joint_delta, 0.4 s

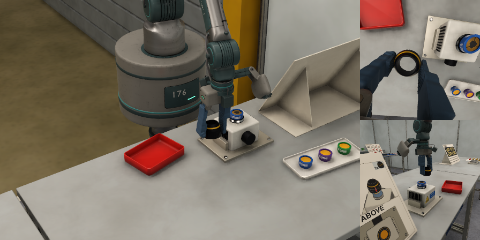R joints 11 35 106 1 41 -5, 552 -97 129, -2 1 -100, 10 99 1, 54. Torso joints 255. Base. Camera 1738 -910 1082, -73 42 -54, 50 86 -1

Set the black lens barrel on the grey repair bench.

R530568468491450477491 B500500500
